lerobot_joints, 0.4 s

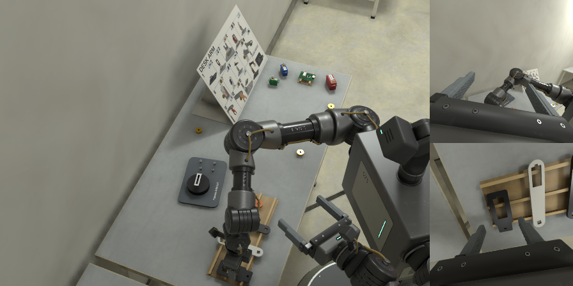R joints 101 2 -113 89 -68 12 33, 519 -34 77, 0 0 -100, -58 -81 0, 70. L joints 102 50 -32 130 -57 7 -55, 403 119 605, 42 -91 -7, -90 -40 -15, 110. Torso joints 691. Base. Camera 702 696 1657, -11 -61 -78, -97 22 -3
{"right_j1.pos": 101.5, "right_j2.pos": 2.4, "right_j3.pos": -112.5, "right_j4.pos": 89.3, "right_j5.pos": -67.9, "right_j6.pos": 11.8, "right_j7.pos": 32.6, "right_grip.pos": 64, "left_j1.pos": 102.1, "left_j2.pos": 50.0, "left_j3.pos": -32.0, "left_j4.pos": 130.4, "left_j5.pos": -56.8, "left_j6.pos": 6.7, "left_j7.pos": -54.7, "left_grip.pos": 100, "t1.pos": 690.6, "forward.pos": 0.0, "left.pos": 0.0, "turn_left.pos": 0.0}

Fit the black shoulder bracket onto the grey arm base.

{"right_j1.pos": 98.0, "right_j2.pos": 2.1, "right_j3.pos": -114.2, "right_j4.pos": 88.3, "right_j5.pos": -66.3, "right_j6.pos": 8.4, "right_j7.pos": 31.7, "right_grip.pos": 64, "left_j1.pos": 102.0, "left_j2.pos": 50.0, "left_j3.pos": -32.0, "left_j4.pos": 130.4, "left_j5.pos": -56.8, "left_j6.pos": 6.7, "left_j7.pos": -54.8, "left_grip.pos": 100, "t1.pos": 690.6, "forward.pos": 0.0, "left.pos": 0.0, "turn_left.pos": 0.0}
